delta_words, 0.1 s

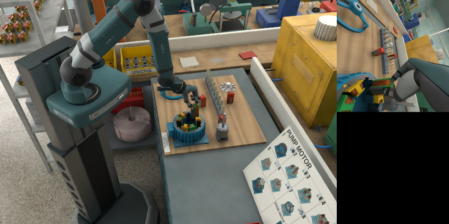R 90 952 1069, 29 92 -25, 68 -2 74, 8, tips 15 30 124, 16 60 125, 7 45 63. Base. Camera 1113, -2 68 73, 100 4 0

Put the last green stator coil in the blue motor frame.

R left 1 down 7 near 1 tipaway 0 close 8t505534485i506467483m500500501 B500500500
